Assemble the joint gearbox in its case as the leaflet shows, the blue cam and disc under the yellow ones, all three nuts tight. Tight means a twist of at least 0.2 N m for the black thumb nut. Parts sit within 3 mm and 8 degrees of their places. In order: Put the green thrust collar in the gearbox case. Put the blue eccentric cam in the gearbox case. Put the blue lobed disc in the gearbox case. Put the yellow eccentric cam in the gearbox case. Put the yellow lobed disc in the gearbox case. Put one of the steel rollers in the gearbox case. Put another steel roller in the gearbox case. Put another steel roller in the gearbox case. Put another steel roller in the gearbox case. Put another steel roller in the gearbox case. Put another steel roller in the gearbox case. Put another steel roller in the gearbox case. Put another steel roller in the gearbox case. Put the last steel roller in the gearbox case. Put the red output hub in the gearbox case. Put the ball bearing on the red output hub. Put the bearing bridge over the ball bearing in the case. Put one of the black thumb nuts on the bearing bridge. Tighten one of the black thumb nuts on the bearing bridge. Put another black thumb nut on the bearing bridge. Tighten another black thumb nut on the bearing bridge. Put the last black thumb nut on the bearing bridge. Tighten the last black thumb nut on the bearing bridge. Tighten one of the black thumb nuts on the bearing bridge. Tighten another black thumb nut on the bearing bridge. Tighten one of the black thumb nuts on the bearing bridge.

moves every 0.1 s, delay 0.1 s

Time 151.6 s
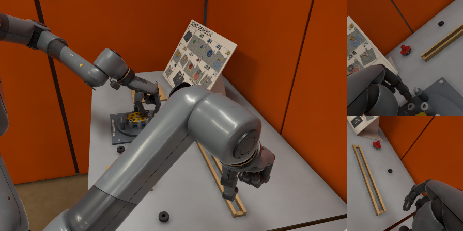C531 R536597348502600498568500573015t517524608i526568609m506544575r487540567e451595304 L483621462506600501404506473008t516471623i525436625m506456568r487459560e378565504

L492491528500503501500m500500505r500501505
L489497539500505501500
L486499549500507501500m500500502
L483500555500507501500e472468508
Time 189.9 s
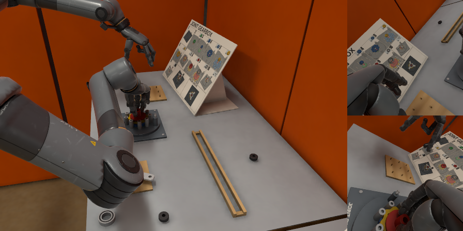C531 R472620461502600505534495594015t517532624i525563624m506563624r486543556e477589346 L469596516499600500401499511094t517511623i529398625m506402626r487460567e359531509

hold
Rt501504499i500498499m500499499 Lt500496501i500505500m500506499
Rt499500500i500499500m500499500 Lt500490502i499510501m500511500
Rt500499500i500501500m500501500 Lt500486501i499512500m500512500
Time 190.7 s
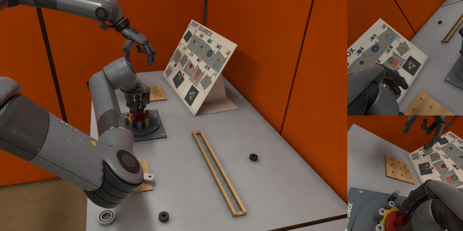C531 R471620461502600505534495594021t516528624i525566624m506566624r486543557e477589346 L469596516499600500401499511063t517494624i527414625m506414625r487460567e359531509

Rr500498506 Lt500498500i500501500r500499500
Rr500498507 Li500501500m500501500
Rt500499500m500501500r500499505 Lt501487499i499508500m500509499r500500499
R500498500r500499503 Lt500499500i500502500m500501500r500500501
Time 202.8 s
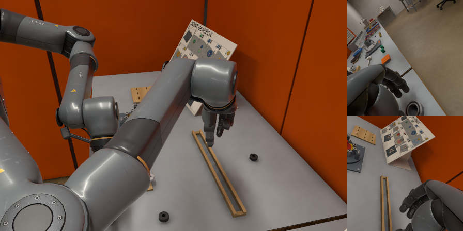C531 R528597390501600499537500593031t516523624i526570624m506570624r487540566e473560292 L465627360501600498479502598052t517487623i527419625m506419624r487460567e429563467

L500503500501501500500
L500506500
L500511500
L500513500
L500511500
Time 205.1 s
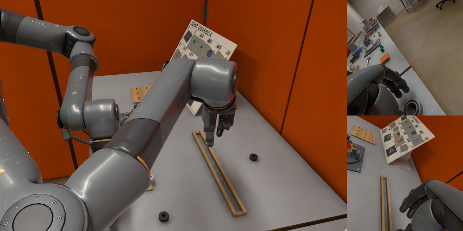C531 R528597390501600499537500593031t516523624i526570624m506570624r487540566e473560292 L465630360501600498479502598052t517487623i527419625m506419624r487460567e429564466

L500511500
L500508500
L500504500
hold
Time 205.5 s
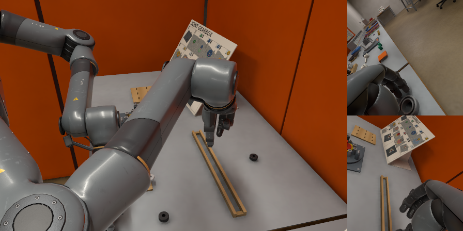C531 R528597390501600499537500593031t516523624i526570624m506570624r487540566e473560292 L465633360501600498479502598052t517488623i527419625m506419624r487460567e429566466

hold
L500496500
L499490500
L500486500
L500487501
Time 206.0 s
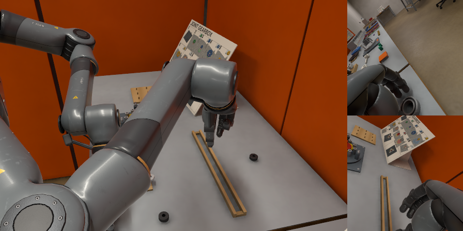C531 R528597390501600499537500593031t516523624i526570624m506570624r487540566e473560292 L465630360501600498479502598052t517487623i527419625m506419624r487460567e429564466

L500492501
hold
hold
hold
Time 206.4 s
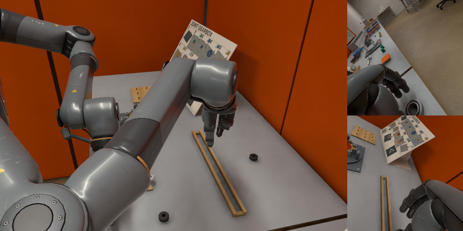C531 R528597390501600499537500593031t516523624i526570624m506570624r487540566e473560292 L465627360501600498479502598052t517487623i527419625m506419624r487460567e429563467

L499502500
L498505500
L498509500501500499500
L499512500
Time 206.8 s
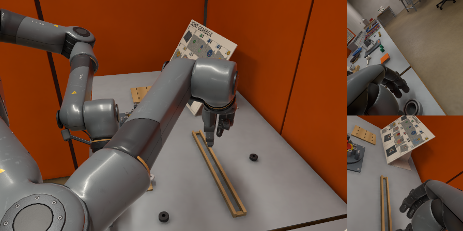C531 R528597390501600499537500593031t516523624i526570624m506570624r487540566e473560292 L464629360501600498479502598052t517487623i527419625m506419624r487460567e429564466

L499511500500500500500
L500507500
L500503500
hold
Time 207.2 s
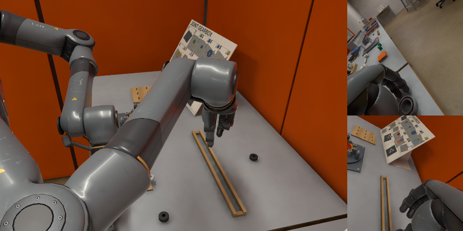C531 R528597390501600499537500593031t516523624i526570624m506570624r487540566e473560292 L464633360501600498479502598052t517487623i527419625m506419624r487460567e428566466

hold
Lt500494500i499506500m500505500
Lt500489500i499511500m500511500
Lt500496500i500501500m500501500
Lt501492499i500502499m500502499r500500498
Lt501489498i500504499m500504499r500500497
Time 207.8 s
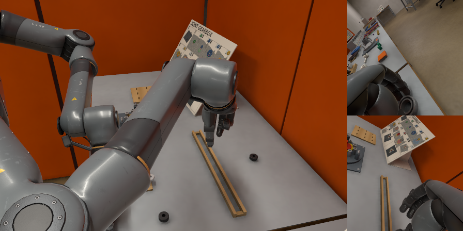C531 R528597390501600499537500593031t516523624i526570624m506570624r487540566e473560292 L464633360501600498479502598038t517481624i526427625m506426624r487460567e428566466

Lt501489498r500500497
Lr500500497
Lt500492499i500505500r500500497
Lm500504499r500500497
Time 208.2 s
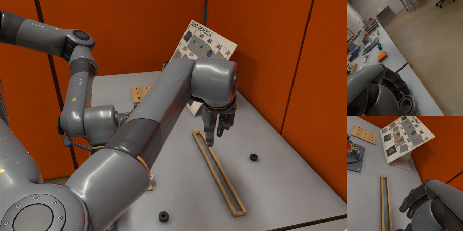C531 R528597390501600499537500593031t516523624i526570624m506570624r487540566e473560292 L464633360501600498479502598033t517477623i526427624m506426624r487460563e428566466

Lt500491499r500500497
Li500505499m500505499r500500497
hold
Lr500499498
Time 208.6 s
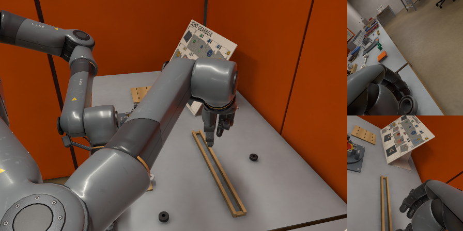C531 R528597390501600499537500593031t516523624i526570624m506570624r487540566e473560292 L464633360501600498479502598033t517477623i526428625m506427624r487459559e428566466

hold
hold
L500497501r500499499
L500493502
L500485509500498500500
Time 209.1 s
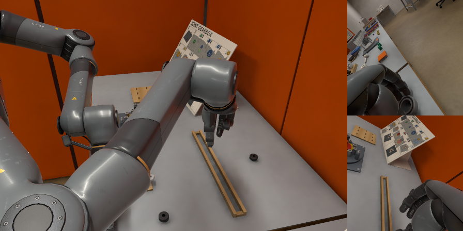C531 R528597390501600499537500593031t516523624i526570624m506570624r487540566e473560292 L464631360501600498479502598033t517477623i526428625m506427624r487458557e428565466

L501478519500494500500
L502472532500490500500
L503469544500487500500
L503472553500485500500
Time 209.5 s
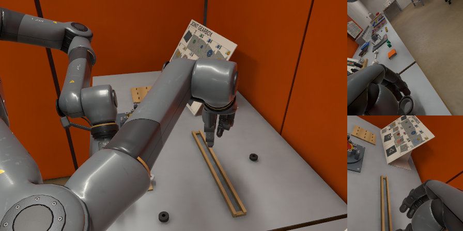C531 R528597390501600499537500593031t516523624i526570624m506570624r487540566e473560292 L465620373502600498466502594033t516477623i526428625m506427624r487458557e423561479

L504478558500483500500t502490498e467484542
L504485560500482501500
L504492560500482501500
L504497561500482501500
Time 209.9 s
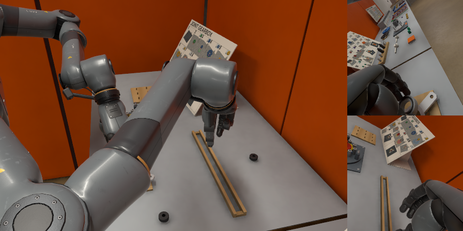C531 R528597390501600499537500593031t516523624i526570624m506570624r487540566e473560292 L467613396502600498445502584033t517477623i526428625m506427624r487458557e411556493

L505500561501482500500
L506500560501482500500
L505500560500482500500
L505500560500483500500
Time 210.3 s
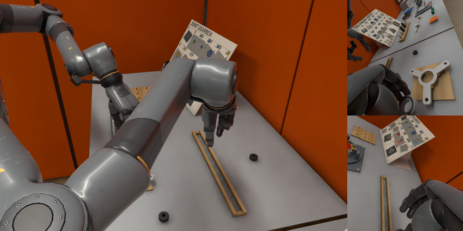C531 R528597390501600499537500593031t516523624i526570624m506570624r487540566e473560292 L469613425502600499422503563033t517477623i526428625m506427624r487458557e388552505

L505501560501483501500
L504500558501483501500e471487507
L503500554500483500500e474487505
L503500544500487499500
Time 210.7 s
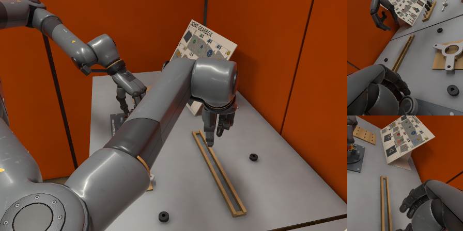C531 R528597390501600499537500593031t516523624i526570624m506570624r487540566e473560292 L471613450502600499409502541033t517477623i526428625m506427624r487458557e374547509

L503503533501490500500
L502506519501494500500
L501507509500497500500
L500504503
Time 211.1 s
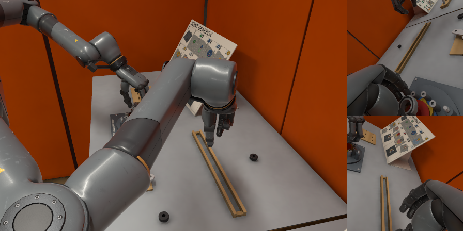C531 R528597390501600499537500593031t516523624i526570624m506570624r487540566e473560292 L472615460502600500405502532033t517477623i526428625m506427624r487458557e371546509

hold
hold
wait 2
L499501499501500501500
L499501498
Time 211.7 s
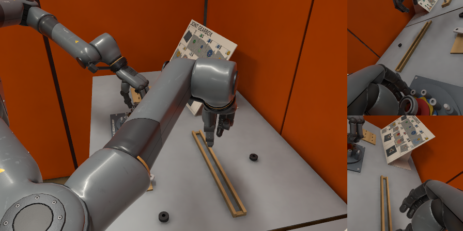C531 R528597390501600499537500593031t516523624i526570624m506570624r487540566e473560292 L472615460502600500405502531033t517477623i526428625m506427624r487458557e371547509

L499502498
L499503499
L500504500t500490498
L500504501
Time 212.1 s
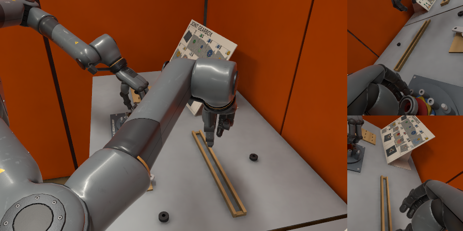C531 R528597390501600499537500593031t516523624i526570624m506570624r487540566e473560292 L472616459501600501405501531033t517477623i526428625m506427624r487458557e371547509

L500506501
L500500500
L500498501
Li500505499m500505499
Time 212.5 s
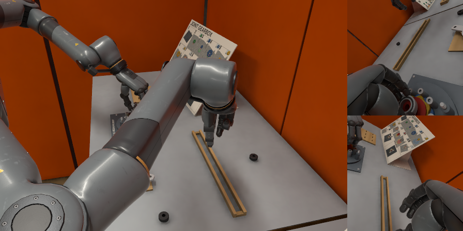C531 R528597390501600499537500593031t516523624i526570624m506570624r487540566e473560292 L472617459501600501405501531029t517474623i526429624m506428624r487458557e371547509

L500499500
Li500505499
hold
Lt501492498
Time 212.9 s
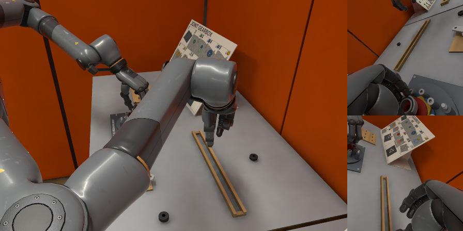C531 R528597390501600499537500593031t516523624i526570624m506570624r487540566e473560292 L472616460501600501405501531029t517475623i526430624m506428624r487458557e371547509

Lt501491498
L499500500
L499500501
L500500501499500500500
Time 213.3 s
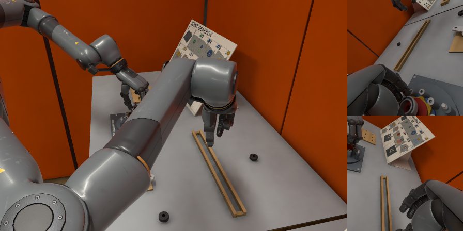C531 R528597390501600499537500593031t516523624i526570624m506570624r487540566e473560292 L472616460501600501405501531031t517477623i526429624m506428624r487458557e371547509

L500501501497500500500
L500502502496500500500m500505499
L500502502495500500500t500493499
L499503501495500500500
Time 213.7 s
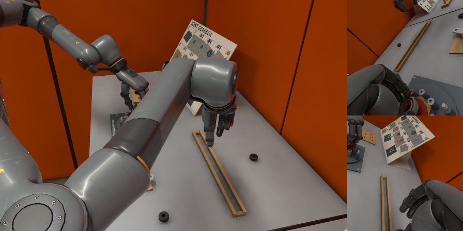C531 R528597390501600499537500593031t516523624i526570624m506570624r487540566e473560292 L472616460502600496405503531025t517472623i525432624m506429624r487458557e370547509

L500505501496500500500t500494499
L500507500t501494499m500504499
L500500500500500500500t501496499i500501500
Lt500496499
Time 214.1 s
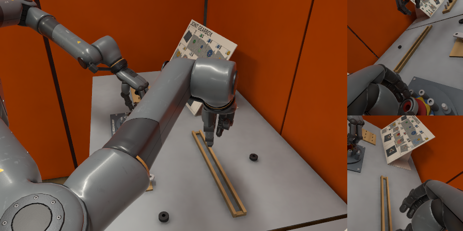C531 R528597390501600499537500593031t516523624i526570624m506570624r487540566e473560292 L472617460503600492405505531025t517473623i525433624m506429624r487458557e369547509

Lt500495499
Li500501500
Lt500499500i500501500m500502500
hold
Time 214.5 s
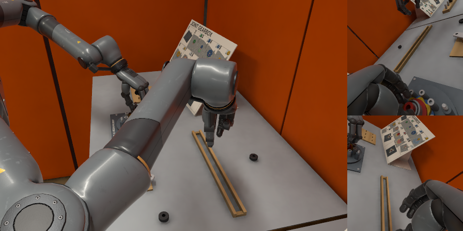C531 R528597390501600499537500593031t516523624i526570624m506570624r487540566e473560292 L472617460502600492405505531019t517469622i525433624m506432623r487458557e369547509

L500500500500500501500t500511502i501494501m500495501r500501507
Lt500516501i501488501m500489501
Lt500517501i501486501m500487501r500500507
Li501491500r500501505
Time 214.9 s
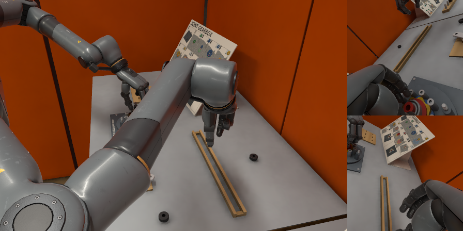C531 R528597390501600499537500593031t516523624i526570624m506570624r487540566e473560292 L472617460502600492405504531038t517480624i526425625m506426624r487459563e370546509

Lr500501503
hold
Lm500499500
hold
L499498500
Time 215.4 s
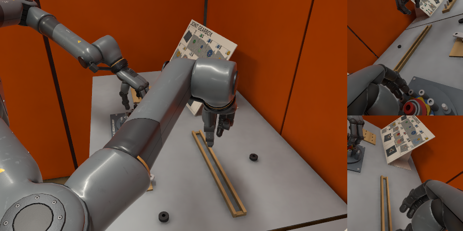C531 R528597390501600499537500593031t516523624i526570624m506570624r487540566e473560292 L472617460502600492405504531052t517488624i527419625m506419625r487460567e370546509

L499494500
L500490500
L500489500
L500488500
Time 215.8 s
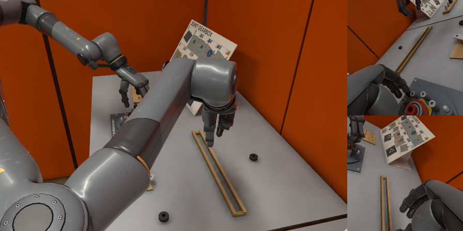C531 R528597390501600499537500593031t516523624i526570624m506570624r487540566e473560292 L472613460502600492405504531052t517488624i527419625m506419625r487460567e369544509

L500488500
L500490500
hold
L499498500
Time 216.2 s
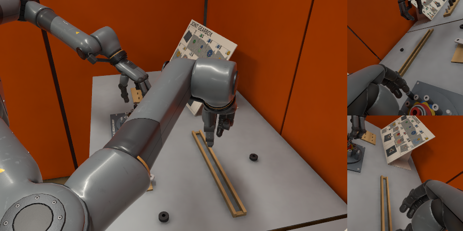C531 R528597390501600499537500593031t516523624i526570624m506570624r487540566e473560292 L472609460502600492405504531052t517488624i527419625m506419625r487460567e369542510

hold
L500500500
hold
Lt500504501i501495501m500507497
Lt499512501i501487501m500525485
Lt500520499i502483500m500534466
